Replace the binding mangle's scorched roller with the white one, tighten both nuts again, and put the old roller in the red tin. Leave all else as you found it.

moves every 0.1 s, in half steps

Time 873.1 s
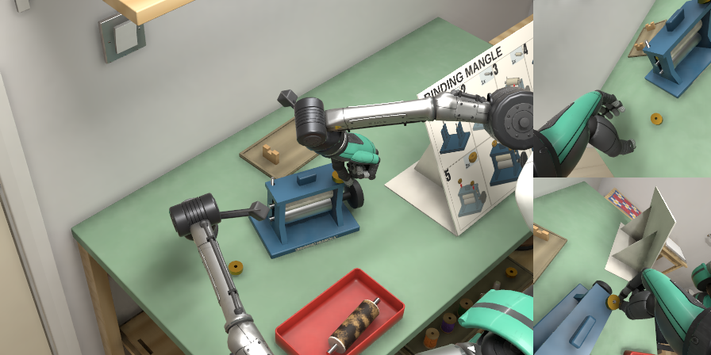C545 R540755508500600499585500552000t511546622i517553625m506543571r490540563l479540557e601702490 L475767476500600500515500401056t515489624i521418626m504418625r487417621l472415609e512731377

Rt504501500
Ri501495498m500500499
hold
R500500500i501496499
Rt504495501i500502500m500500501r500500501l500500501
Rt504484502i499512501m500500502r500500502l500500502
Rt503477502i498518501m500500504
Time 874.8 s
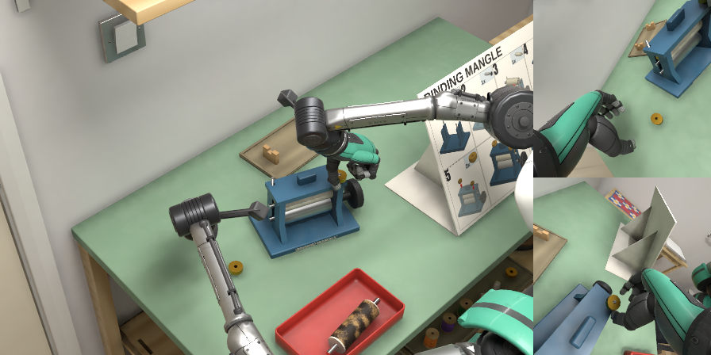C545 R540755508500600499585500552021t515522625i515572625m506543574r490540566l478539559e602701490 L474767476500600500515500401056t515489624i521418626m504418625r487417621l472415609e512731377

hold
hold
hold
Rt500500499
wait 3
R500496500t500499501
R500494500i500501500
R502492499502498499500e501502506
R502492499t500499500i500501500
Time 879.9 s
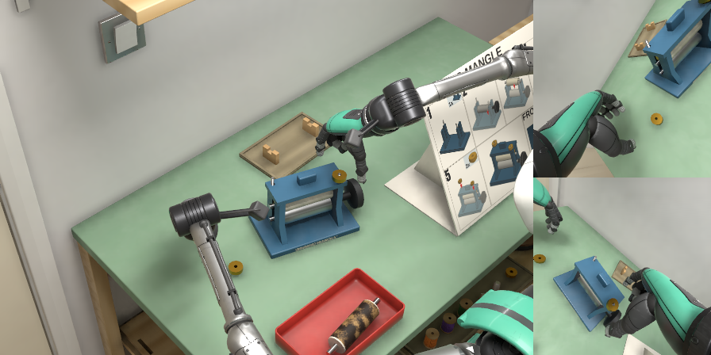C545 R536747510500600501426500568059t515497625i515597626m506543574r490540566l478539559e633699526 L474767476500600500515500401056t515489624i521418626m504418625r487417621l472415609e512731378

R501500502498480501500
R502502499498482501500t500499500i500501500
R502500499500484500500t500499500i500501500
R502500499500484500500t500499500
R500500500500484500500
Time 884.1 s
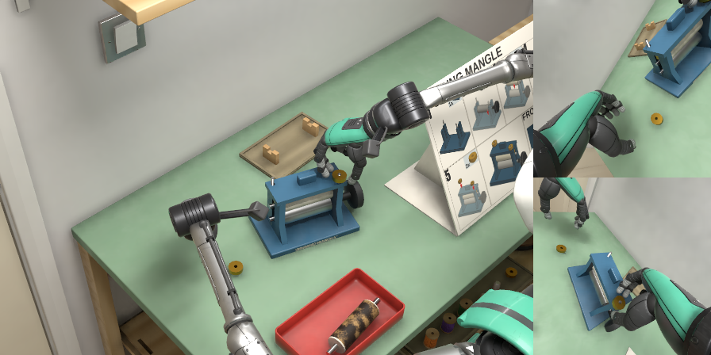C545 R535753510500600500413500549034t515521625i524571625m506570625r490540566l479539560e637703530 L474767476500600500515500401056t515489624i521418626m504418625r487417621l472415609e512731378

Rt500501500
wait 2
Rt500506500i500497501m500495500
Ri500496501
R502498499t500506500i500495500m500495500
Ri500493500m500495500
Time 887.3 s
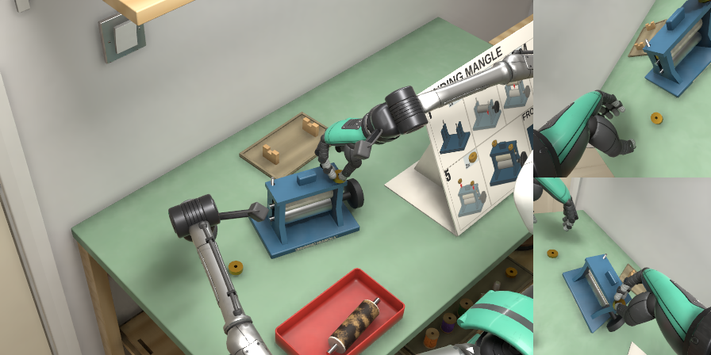C545 R535752509499600501420499560006t514537623i524553623m512564624r490543556l478542551e635701528 L474767476500600500515500401056t515489624i521418626m504418625r487417621l472415609e512731377

R506508506498512497500m494479492
R507508507499512498500
R507508507499512498500
R507508507500512496500
R507508507500512496500
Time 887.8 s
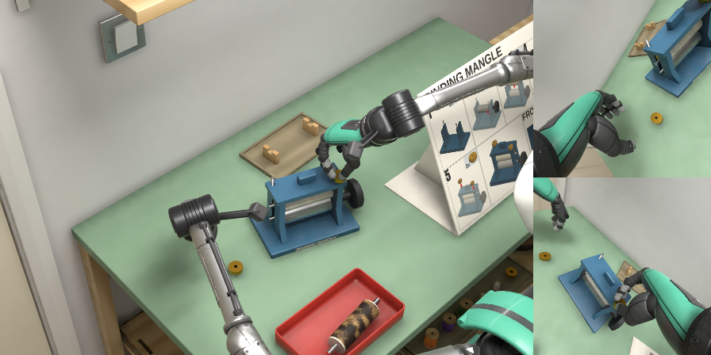C545 R534752508499600501426499568005t512538622i523553623m512564624r490543556l478542551e633701526 L474767476500600500515500401056t515489624i521418626m504418625r487417621l472415609e512731377

R508508509501512497500
R508508509499514498500
R508508509498514497500
R508510509498512497500t506521488i498491496
R511510503500512496500t506512493m494481491
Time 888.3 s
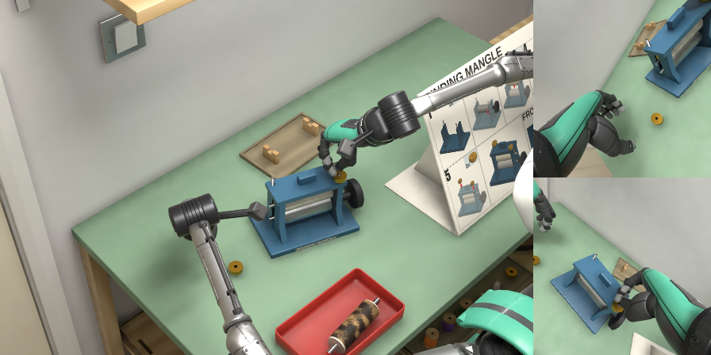C545 R535752510499600501434499575000t513555615i523549621m511561624r490543556l478542551e631700525 L474767476500600500515500401056t515489624i521418626m504418625r487417621l472415609e512731378

R502498499500500500500t505510495i498494497m494483492
R501498497t505506498i499497499m495486494r500500501
Rt505504498i499499499m498487494l500499501
Rt506506497i500498499
Rt506507496m500487493r500500501
Rt506508496i499496498m500486493
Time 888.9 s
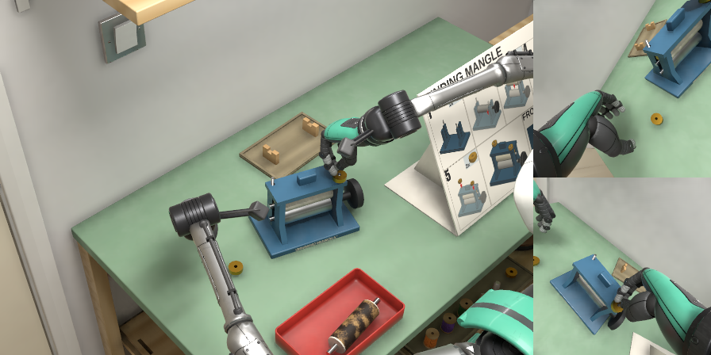C545 R534751510499600501433498574000t512554616i522549621m506560625r490543557l478541552e631700525 L474767476500600500515500401056t515489624i521418626m504418625r487417621l472415609e512731378

Rt506508495
Rt503486508i502507504m500501500r500497509l501498508
Rt503487508i502506504
Rt503489507i502504503r500499507
Ri501502502m499498500
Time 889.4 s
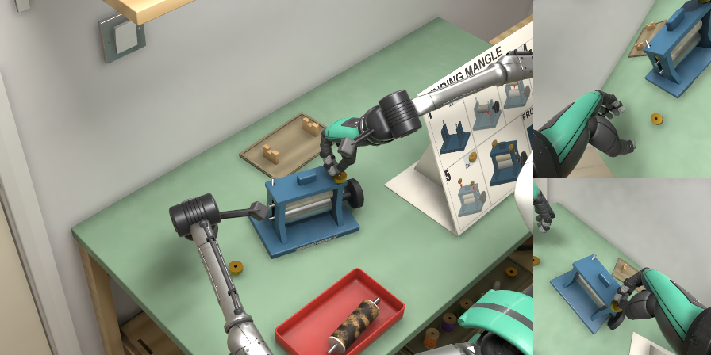C545 R535751510499600501433498574000t513549621i524553624m507561625r490540566l479539560e631700525 L474767476500600500515500401056t515489624i521418626m504418625r487417621l472415609e512731377

Rt503479504i501510501m499502500
R501502497t503476504i501509501m500501500
R502500496t503474503
R506502494t502473503i499505500m500502500
R506500499t500491500i499505500m500504500
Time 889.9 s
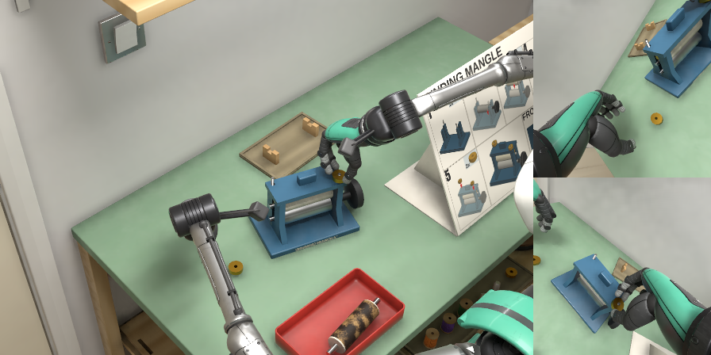C545 R535751509499600501433499574027t517521624i524563625m506563625r490540566l479539560e631700525 L474767476500600500515500401056t515489624i521418626m504418625r487417621l472415609e512731377

Rt499496500i499510500m500510500
R504500500t498500500i500508500
Rt499501500
R502502499
R500504500t500501500
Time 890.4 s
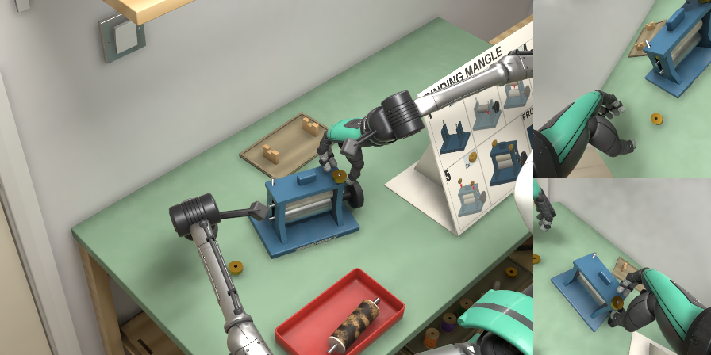C545 R536751509499600501433499574036t515521624i524572625m506572625r490540566l479539560e632700525 L474767476500600500515500401056t515489624i521418626m504418625r487417621l472415609e512731377

R500506500
R500506500
hold
R503502501
hold
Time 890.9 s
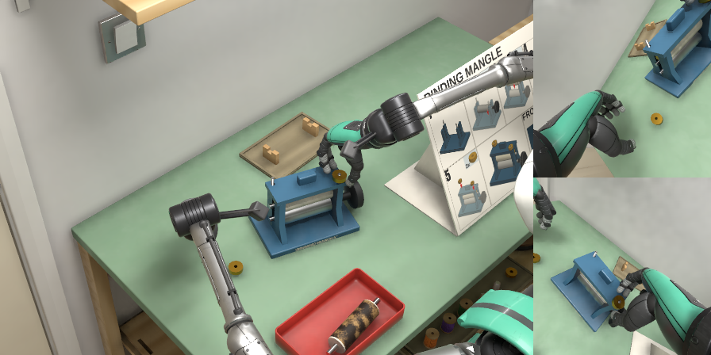C545 R536753510499600501433499574036t515521624i524572625m506572625r490540566l479539560e632700525 L474767476500600500515500401056t515489624i521418626m504418625r487417621l472415609e512731377

R500500500
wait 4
R500500500
hold
R498502501
hold
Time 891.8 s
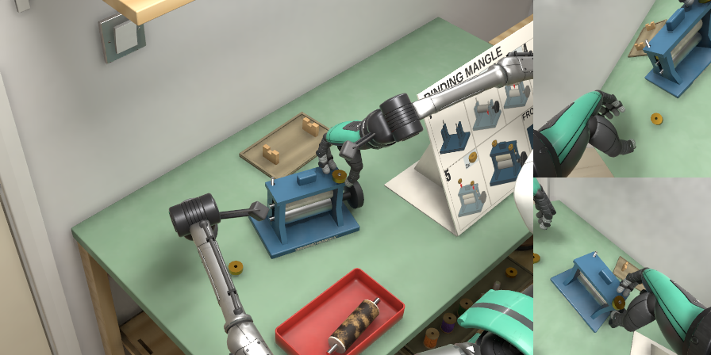C545 R535753510499600501433499574036t515521624i524572625m506572625r490540566l479539560e632700525 L474767476500600500515500401056t515489624i521418626m504418625r487417621l472415609e512731377

hold
R502500499
R502502499
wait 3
R502502499
hold
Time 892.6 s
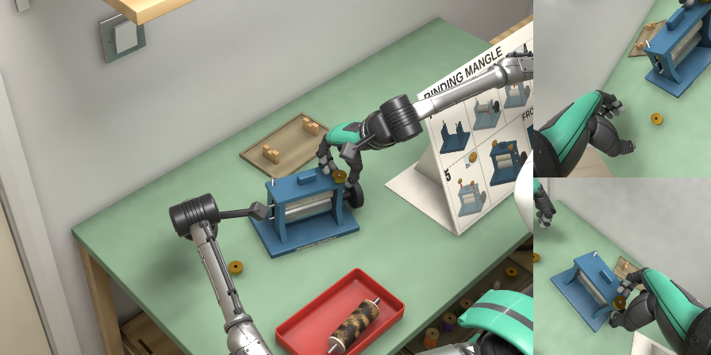C545 R536754510499600501433499574036t515521624i524572625m506572625r490540566l479539560e632701525 L474767476500600500515500401056t515489624i521418626m504418625r487417621l472415609e512731377

R500502500
R499502498
R499502498
hold
R500500500
R500502500
hold
R503502501
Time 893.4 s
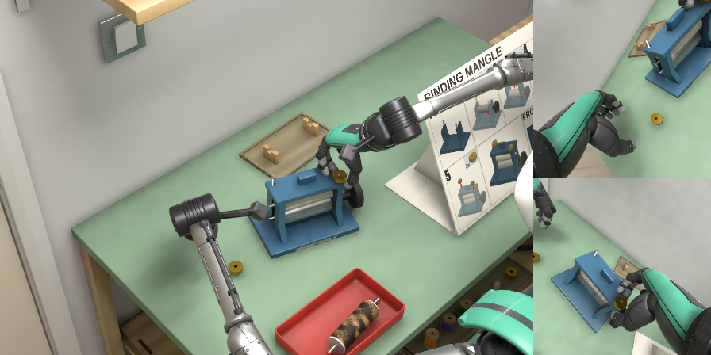C545 R535754510499600501433499574036t515521624i524572625m506572625r490540566l479539560e631701525 L474767476500600500515500401056t515489624i521418626m504418625r487417621l472415609e512731377

hold
R501504502
hold
R500500500500500500500m500500501
hold
Rm500501501
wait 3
R504500502t500501500i500499500m500499500
Rt500505499i500498499m500497499r500500499l500500499
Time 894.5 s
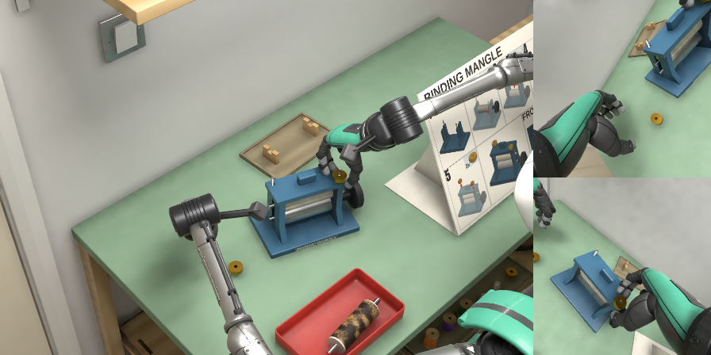C545 R536754510498600501433498574035t515522624i524572625m506572625r490540566l479539560e632701526 L474767476500600500515500401056t515489624i521418626m504418625r487417621l472415609e512731377

R502500503t501518496i499492498m500491497r500500497l500500498
Rt503531489i498485496m499485494l500500497
Rt504536484i498482495m499483493r500500497l501500497
Rt504533485r500500497
Rt504534485i498483495m500485495r500500497l501501498
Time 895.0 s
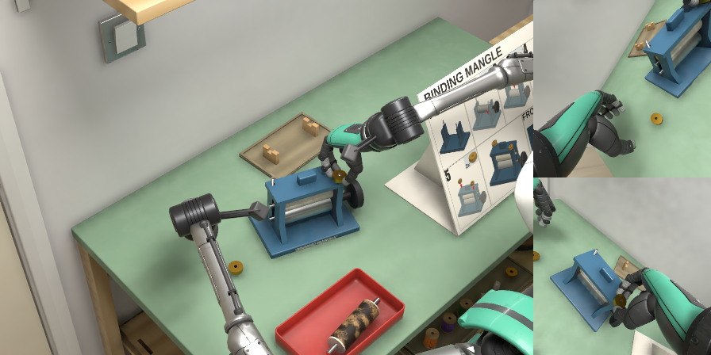C545 R536755510499600501433499574018t516531623i524565624m506564623r490540562l479539556e632701526 L475767476500600500515500401056t515489624i521418626m504418625r487417621l472415609e512731377

Rr500500497l500500498
Rt504534484m500485494r500500497l500500498
Rl500500498
Rr500501497l500501498
hold
hold
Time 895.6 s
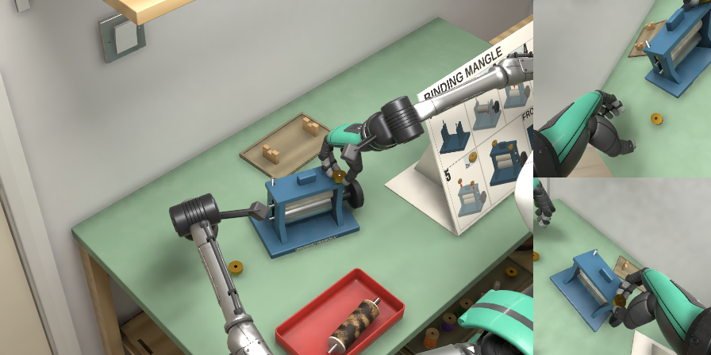C545 R536754510499600501433499574018t516531623i524565624m506563624r490541557l479540552e632701526 L475767476500600500515500401056t515489624i521418626m504418625r487417621l472415609e512731377

Rr499501499l500501499
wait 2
R498500501500504500500r500501499l500501499
R498500501500508500500
R498500501500512500500
R498500501500512500500
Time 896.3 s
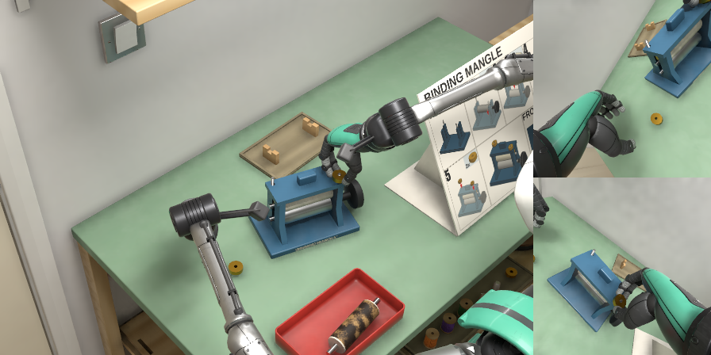C545 R536754510499600501438499578018t515531623i524565624m507564624r490542556l478542551e631701525 L475767476500600500515500401056t515489624i521418626m504418625r487417621l472415609e512731377

R498498501500512500500
R498498501500512500500
R499500503500512500500
R501500502500510500500
R501500502500510500500
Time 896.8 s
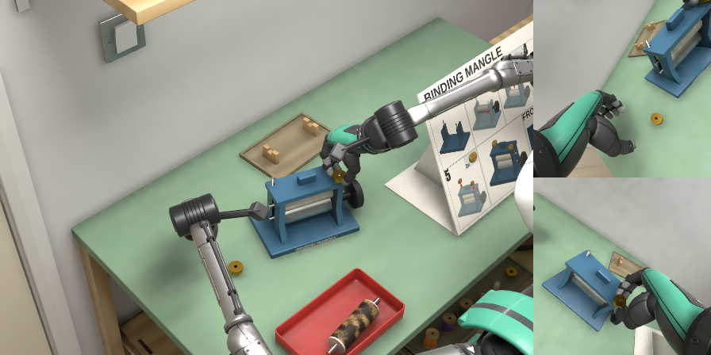C545 R536754510499600501445499584018t513531623i524565624m507564624r490542556l478542551e629700524 L474767476500600500515500401056t515489624i521418626m504418625r487417621l472415609e512731377

R499500503500512500500t507535483r500501500
R499498503500512500500
R499498503500512500500
R499498503500512500500
R499498503500512500500t509535483
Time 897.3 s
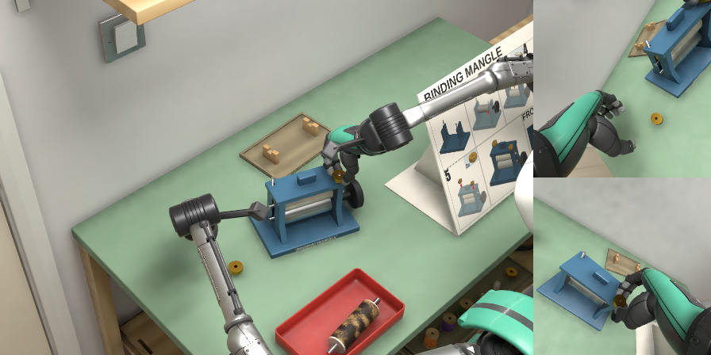C545 R536754510499600501454499589018t512531623i524564624m507564624r490543556l478542551e627700522 L474767476500600500515500401056t515489624i521418626m504418625r487417621l472415609e512731377

R499498503500512500500
R498498501500512500500
R498498501501512502500t511535483i497484494
R498498501501512502500
R499498503500512500500
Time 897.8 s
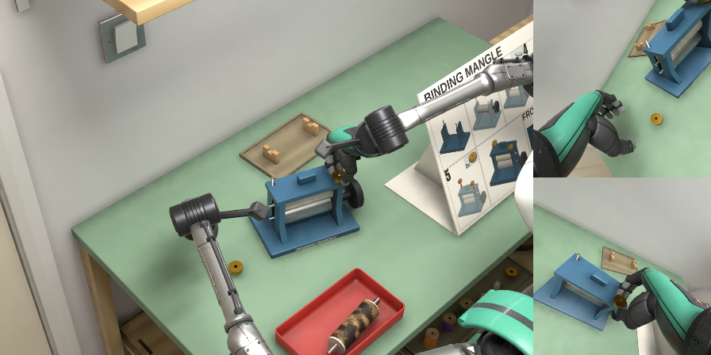C545 R536754510499600501463499593018t512531623i523564624m507564624r490543556l478542551e625699520 L475767476500600500515500401056t515489624i521418626m504418625r487417621l472415609e512731378

R499498503500512500500
R498498501498512501500
R498498501500510500500t513535483m498485493
R498498501500508500500
R498498501500506500500
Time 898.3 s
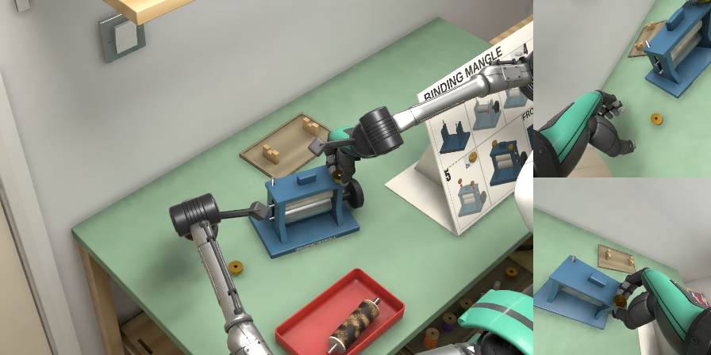C545 R536754510499600501471499596017t513531623i523564624m505562623r490543556l478542551e623699519 L475767476500600500515500401056t515489624i521418626m504418625r487417621l472415609e512731378

R498498501500506500500
R498498501500506500500
hold
R498498501501504502500
R498498501501506502500
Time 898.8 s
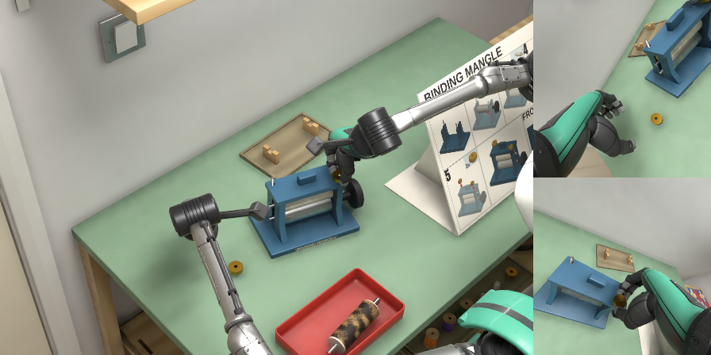C545 R536754510499600501474499597017t513531623i523564624m505562623r490543556l478542551e622699518 L475767476500600500515500401056t515489624i521418626m504418625r487417621l472415609e512731377

R498498501500506500500
Rt513536482i498483494m500487494
R498498501498504501500
R498498501498506501500
R498498501500506500500
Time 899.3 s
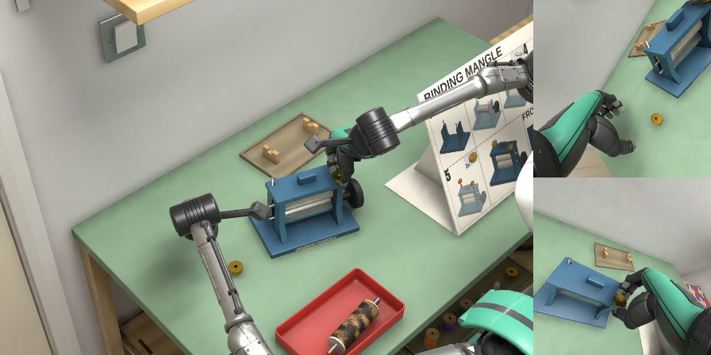C545 R536754510499600500478500597017t513531623i523564624m505562623r490543556l478542551e621699518 L475767476500600500515500401056t515489624i521418626m504418625r487417621l472415609e512731377

hold
R497498502500504500500
R497498502501506502500
R497498502501506502500
R497498502500506500500
